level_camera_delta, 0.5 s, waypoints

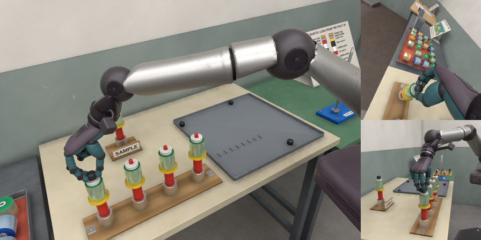R -247 436 472, 4 100 -3, -98 3 -20, 14, tips 15 32 124, 24 60 125, 6 60 125, -10 42 56, -22 42 51. Base. Camera 628, -4 53 84, 100 7 0

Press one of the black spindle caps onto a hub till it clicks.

R500500500500500501507t500496500i500505500m500505500r500500500l501498501 B500500500
